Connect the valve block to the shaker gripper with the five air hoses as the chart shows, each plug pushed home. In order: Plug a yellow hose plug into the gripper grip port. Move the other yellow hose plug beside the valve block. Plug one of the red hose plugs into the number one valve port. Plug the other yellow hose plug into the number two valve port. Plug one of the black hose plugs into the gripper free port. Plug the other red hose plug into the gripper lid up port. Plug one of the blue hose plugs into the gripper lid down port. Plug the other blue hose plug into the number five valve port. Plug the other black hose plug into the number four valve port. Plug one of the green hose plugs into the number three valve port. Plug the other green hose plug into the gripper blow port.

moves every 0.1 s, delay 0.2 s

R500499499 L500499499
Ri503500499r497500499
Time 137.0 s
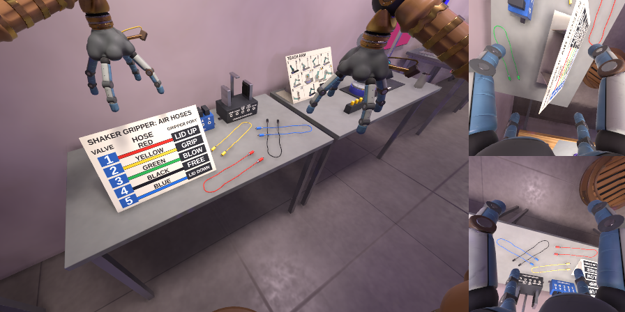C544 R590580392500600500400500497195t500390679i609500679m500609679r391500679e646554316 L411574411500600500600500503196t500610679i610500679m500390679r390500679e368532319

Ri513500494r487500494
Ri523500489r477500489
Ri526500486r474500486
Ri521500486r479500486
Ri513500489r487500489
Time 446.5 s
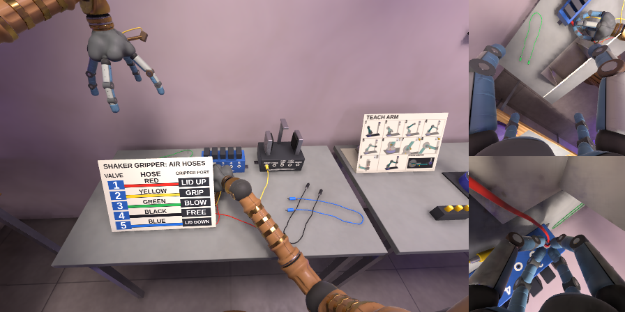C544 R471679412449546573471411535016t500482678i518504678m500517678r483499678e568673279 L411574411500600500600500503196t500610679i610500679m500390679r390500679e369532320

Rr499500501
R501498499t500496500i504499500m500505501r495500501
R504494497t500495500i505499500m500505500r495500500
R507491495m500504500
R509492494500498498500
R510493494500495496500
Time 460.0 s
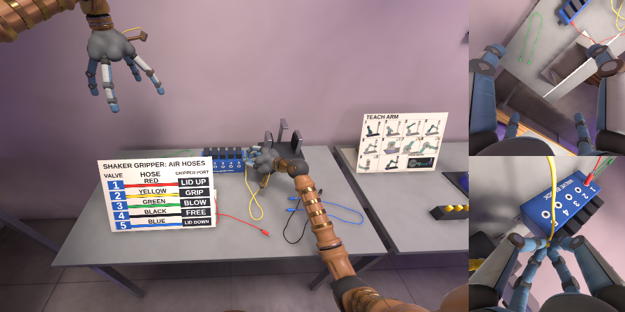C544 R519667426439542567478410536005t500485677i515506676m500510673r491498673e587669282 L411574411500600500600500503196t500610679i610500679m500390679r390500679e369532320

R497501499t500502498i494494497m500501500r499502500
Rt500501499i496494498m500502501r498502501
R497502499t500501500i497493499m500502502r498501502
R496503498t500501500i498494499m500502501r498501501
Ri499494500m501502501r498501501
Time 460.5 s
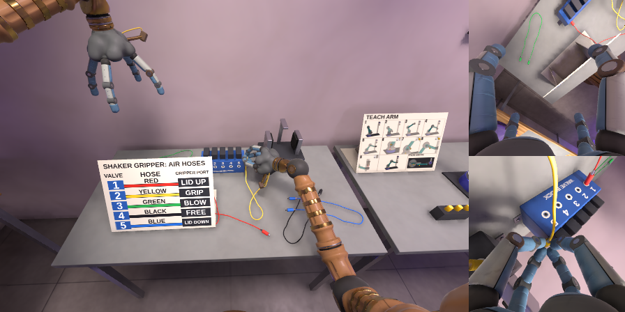C544 R519667426439542567478410536009t500484676i515506676m499512675r488499674e587669282 L411574411500600500600500503196t500610679i610500679m500390679r390500679e368532320

R496503499t500500501
Ri500493500m501501501r498500501
R496503499
R496503499t500501499i500493501m501501500
hold
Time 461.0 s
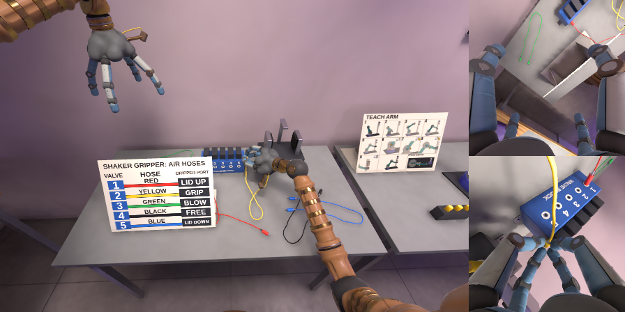C544 R518668426439542567478409536014t500482679i515507676m499515676r485500676e587669282 L411574411500600500600500503196t500610679i610500679m500390679r390500679e369532320

Rt500501499i498498499m500501500
hold
hold
Rt500504498i493500497m500496498r505500498
Rt500508496i488501494m500490495r511499495
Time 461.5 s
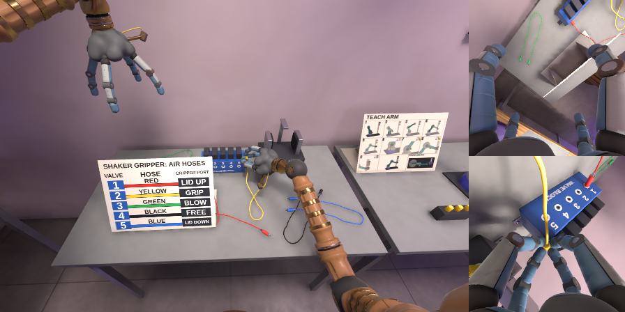C544 R518669426439542567478410536015t500482678i517503677m500516676r484500676e587669282 L411574411500600500600500503196t500610679i610500679m500390679r390500679e369532319

Rt500510495i485501492m500487493r513499493
Rm500489494r513500492
Rr514500492
Rt500507496i488499493
hold
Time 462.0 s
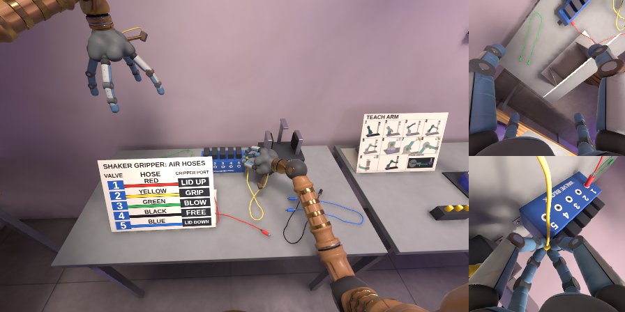C544 R518669426439542567478410536010t500484677i513505676m499514676r485499676e587669281 L411574411500600500600500503196t500610679i610500679m500390679r390500679e369532319

hold
R501499499
hold
R502498499i488500493r514501491
R502497499t500503499i493499496m501494497r509501495
R503497499
Ri493499496
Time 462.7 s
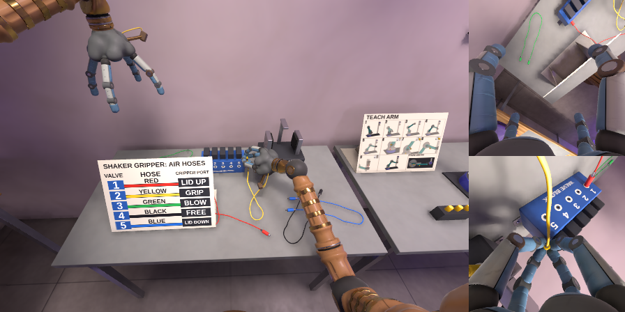C544 R518668426439542567478410536010t500484677i513506676m499514675r486499676e587669281 L411574411500600500600500503196t500610679i610500679m500390679r390500679e369532319

R502498499r507501496
R502497499
R503497498
R504497497
R504496497
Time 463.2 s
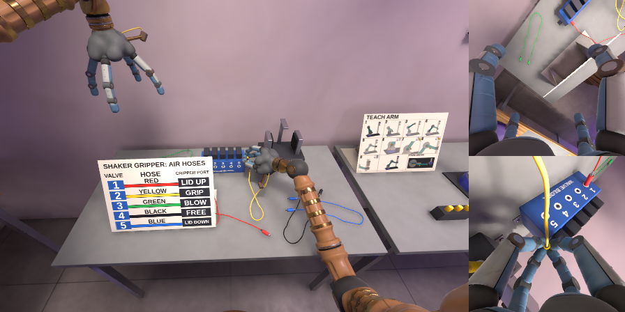C544 R519668426439542567478410537010t500484678i514506676m499513675r487499676e587669282 L411574411500600500600500503196t500610679i610500679m500390679r390500679e369532319

R503496497
R501497498
Rt500503498i492500495e505497504
Rm502494497
hold
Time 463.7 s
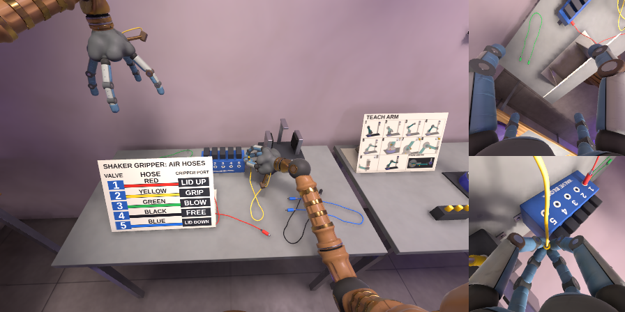C544 R520666425439542567478410536010t500484678i514506676m499513675r487499676e587669281 L411574411500600500600500503196t500610679i610500679m500390679r390500679e369532319

Rt500502499m501495497
hold
hold
R502499493
R504498486
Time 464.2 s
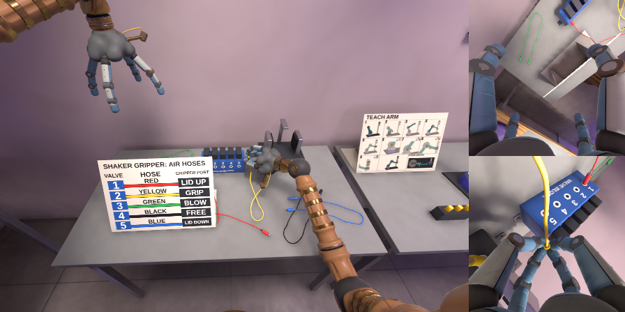C544 R520666425439542567478410536011t500483678i514506676m499513675r487499675e588669281 L411574411500600500600500503196t500610679i610500679m500390679r390500679e369532319

R505498480
R504499476t500503498m501494496r508501495
R501499478t500504497i490500494m501492495r510502494
R497499483t500506497i488500493m501491495r511502493
R493500487500501499500m501490495r511502493
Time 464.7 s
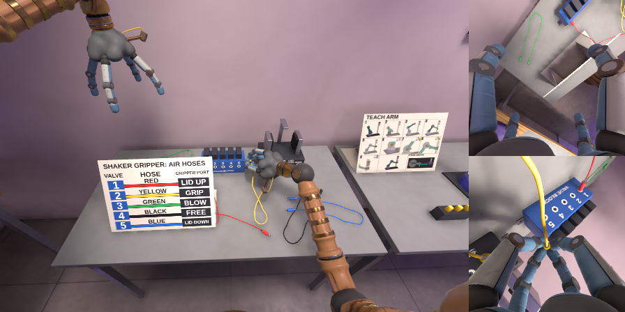C544 R522666417439542567478410536010t500483678i514506676m499513675r487499675e583672273 L411574411500600500600500503196t500610679i610500679m500390679r390500679e369532319

R490501490500503498500t500504498i490500494m501493496r509501494
R484503494501505498500t500502499i492499496m501494497r506501497
R478505497501505498500
R475505500501505497500i492499495m501495497r506501497
R476505501501505497500i492499496
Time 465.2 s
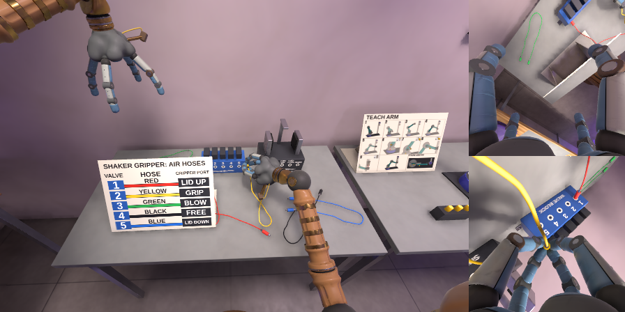C544 R517667411443543570477410537010t500483678i514506676m499513675r488499675e574675266 L411574411500600500600500503196t500610679i610500679m500390679r390500679e369532320

R477505500502504498500t500504498i490500495m501494497r507501496
R479505499502504498500t500505497i489500493m501492495r509501494
R480505498501504498500t500506497i487500492m501491495r510501494
R479504498501504498500t500505497i489500493m501492495r509501495
R479504498501504498500t500503499i491500495m501494497r507501497
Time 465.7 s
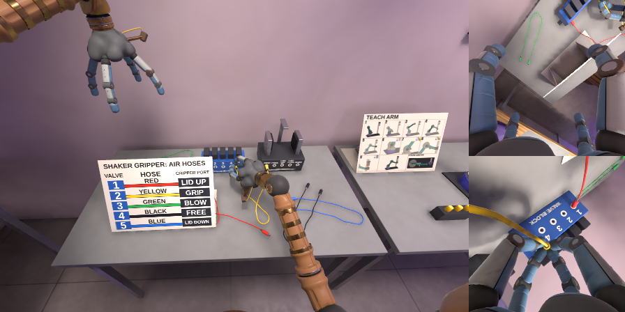C544 R502670412451544576476410537009t500483677i513506675m499512675r488499675e569676266 L411574411500600500600500503196t500610679i610500679m500390679r390500679e369532320

R480504498501504498500t500502499i493499496m501496498r505501497
R480504498501503499500e501498509
R480505498502503499500
R481507498501504498500
R480507497501504498500t500503498i492499495m501495497r506501496
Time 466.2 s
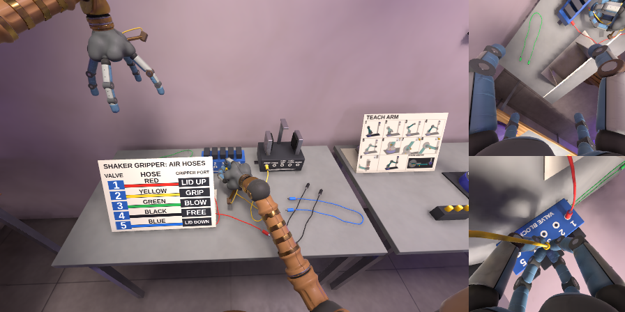C544 R492673412458544579475410537010t500483678i513506676m499512675r488499675e568676268 L411574411500600500600500503196t500610679i610500679m500390679r390500679e369532320

R481507499501503498500m501496497r505501497
R483507500501502499500m501495497r506501497
R487507500t500503499i493499496m501496498r505501498
R492508500r505501497
R497504500
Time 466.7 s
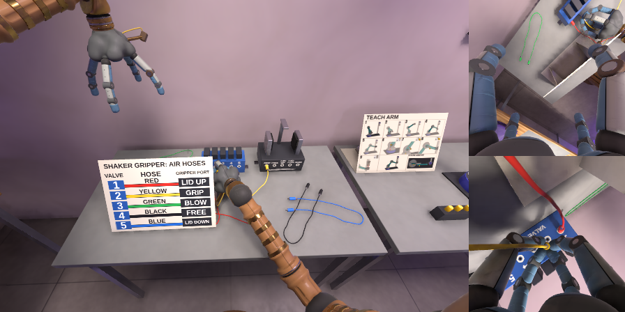C544 R481677412464544582474411537010t500483678i513505675m498512674r488499675e566675273 L411574411500600500600500503196t500610679i610500679m500390679r390500679e369532320

R500500500500500500500
hold
hold
hold
R501499500
